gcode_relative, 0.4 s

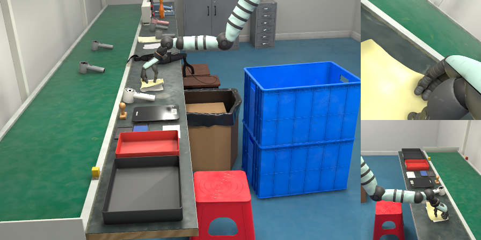R 598 -39 15, -3 6 -100, 100 4 -2, 28, tips 15 24 124, 22 67 125, 5 67 124, -13 69 122, -33 71 109. Base. Camera 463 2209 792, -1 -91 -42, -100 3 -4

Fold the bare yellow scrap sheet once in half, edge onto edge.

G91 G1 X29.0 Y0.8 Z-0.3 A-0.1 B-0.1 C3.6 S31.4
M100 (index) -0.4 1.1 -0.7
M100 (middle) 0.0 1.2 0.4
